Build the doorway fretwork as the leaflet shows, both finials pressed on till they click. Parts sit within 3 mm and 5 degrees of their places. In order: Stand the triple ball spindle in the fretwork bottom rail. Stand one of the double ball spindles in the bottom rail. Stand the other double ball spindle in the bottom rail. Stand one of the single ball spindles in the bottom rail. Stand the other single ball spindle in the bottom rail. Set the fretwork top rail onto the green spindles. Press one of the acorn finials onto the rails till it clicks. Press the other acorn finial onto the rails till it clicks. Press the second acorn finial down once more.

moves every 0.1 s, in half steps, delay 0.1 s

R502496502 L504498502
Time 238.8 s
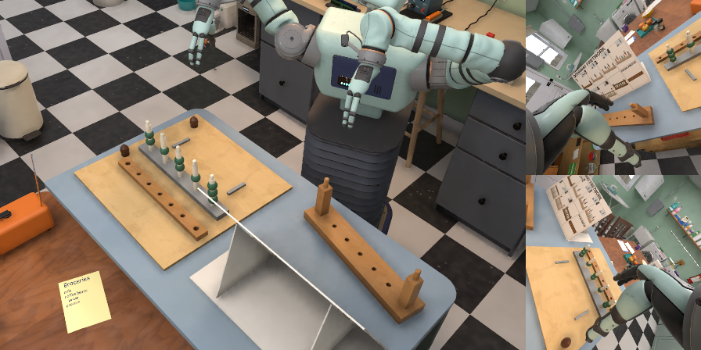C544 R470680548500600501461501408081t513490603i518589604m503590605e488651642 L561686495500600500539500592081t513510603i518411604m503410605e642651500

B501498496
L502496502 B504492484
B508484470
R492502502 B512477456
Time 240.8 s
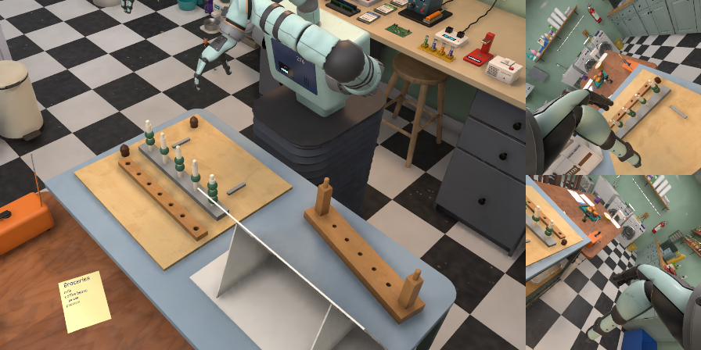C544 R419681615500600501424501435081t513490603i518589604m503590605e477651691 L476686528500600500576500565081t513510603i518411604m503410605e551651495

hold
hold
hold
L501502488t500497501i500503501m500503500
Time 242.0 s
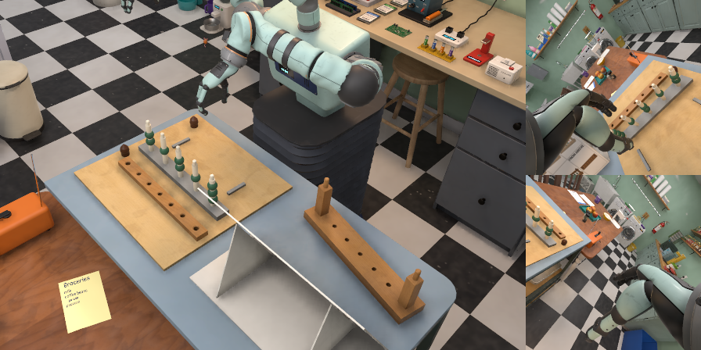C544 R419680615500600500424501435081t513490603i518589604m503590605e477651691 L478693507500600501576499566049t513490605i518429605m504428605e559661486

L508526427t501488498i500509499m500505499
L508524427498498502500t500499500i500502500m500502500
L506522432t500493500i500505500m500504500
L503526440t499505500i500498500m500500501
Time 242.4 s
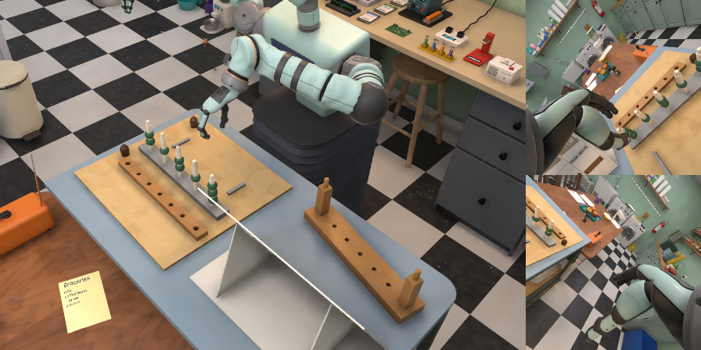C544 R419680615500600500424501435081t513490603i518589604m503590605e477651691 L479700491500600500575500566040t513485604i518434605m504432605e565669481

L499530446i500498500
L500532454t500504500m500499500
L500530462
L502524470
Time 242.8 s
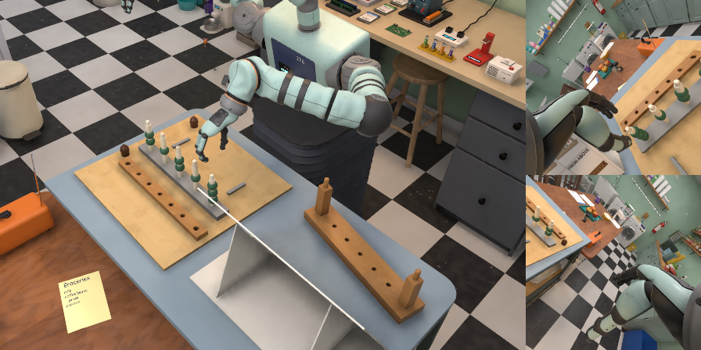C544 R419680615500600501424501435081t513490603i518589604m503590605e477651691 L478707480500600500575500566044t513489604i518433605m504432606e568675478

L503518478
L501508488
hold
hold
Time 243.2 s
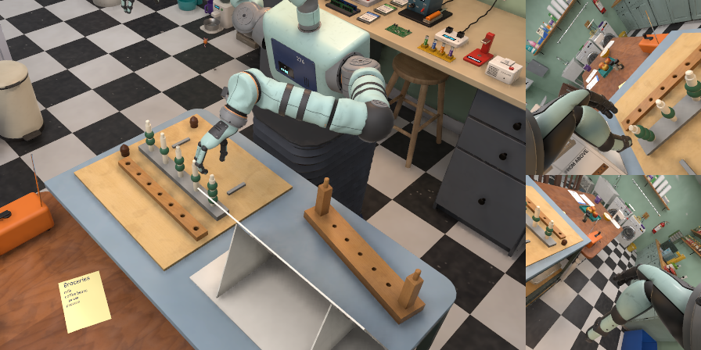C544 R419680615500600501424501435081t513490603i518589604m503590605e477651691 L478711475500600500575500566044t513489604i518433605m504432605e569678477

hold
hold
hold
L504494502
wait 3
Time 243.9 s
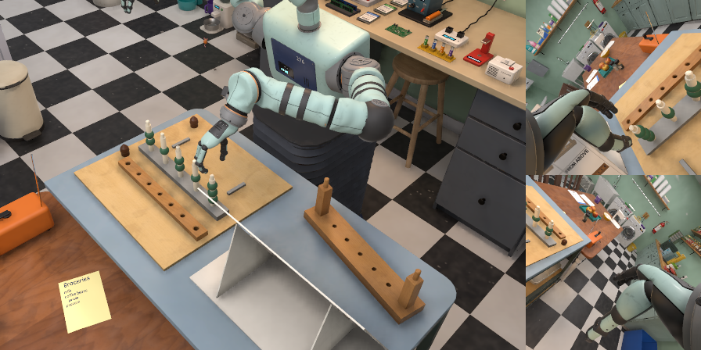C544 R419680615500600501424501435081t513490603i518589604m503590605e477651691 L478710476500600500575500566044t513489604i518433605m504432605e569678477

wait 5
L502504502t500494500i500505500m500505500
L500512504
L500520504500498500500i500505500m500505500
L498526502t500497500m500501500
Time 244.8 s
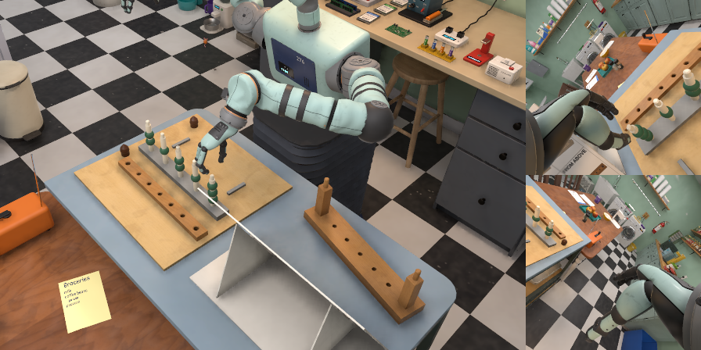C544 R419680615500600501424501435081t513490603i518589604m503590605e477651691 L478713476500600500575500566035t513484604i518437605m504436605e569678477

L498528502t501488498i500508499m500504499
L500530502t500498500i500502500m500501500
L502530502t500492498i500506499m500505499
L502526500t499505501i500497501m500500501
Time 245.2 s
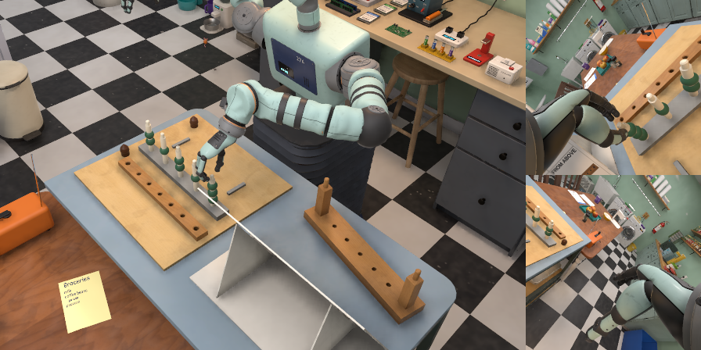C544 R419680615500600501424501435081t513490603i518589604m503590605e477651691 L478720476500600500574500567025t513478604i518442605m504439605e568681477

L502522500
L502516502m500498500
Li500499500
L502500502500500498500
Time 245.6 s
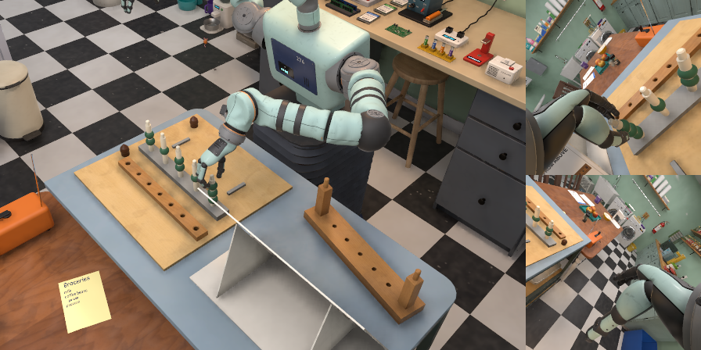C544 R419680615500600501424501435081t513490603i518589604m503590605e477651691 L477724476500600500574500567030t512482605i518439606m504439605e568684476

hold
hold
Lt500496500i500504500m500502501
Lt500494500i500506500m500504501
Lt500494500i500506500m500505500
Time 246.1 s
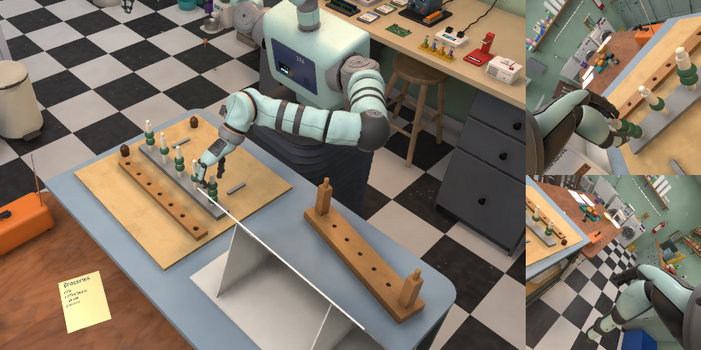C544 R419680615500600501424501435081t513490603i518589604m503590605e477651691 L478725476501600500574499567029t512481605i518440606m504439605e568684476

Lt500495500i500506500m500506500
Lt500495500i500506500m500506500
Lt500495500i500507500m500506500
Lt500495500i500507500m500506500
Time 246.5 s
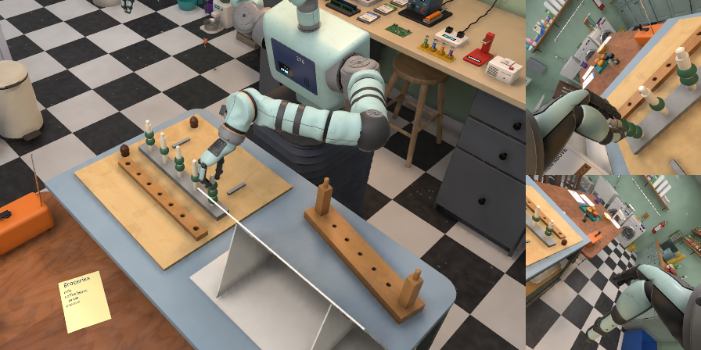C544 R419680615500600501424501435081t513490603i518589604m503590605e477651691 L478725476501600500574499567015t513474605i518448606m504446606e568684476

Lt500495500i500507500m500506500
Lt501495499i500504499m500502499
L502498500t501489496i499506497m500503498
Lt502483493i499509495m500505496
